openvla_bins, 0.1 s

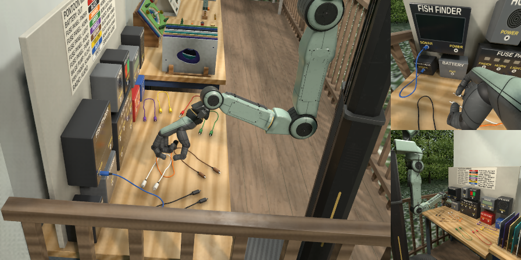R -89 106 1363, -9 99 7, -98 -10 18, 11, tips 22 35 129, 24 78 130, 8 53 90, -13 48 79. Base. Camera 964, 6 -84 -54

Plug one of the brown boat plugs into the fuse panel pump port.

135 128 138 129 113 119 25 128 128 128 128 128 128 128 128 128 128 128 128 128 128 128
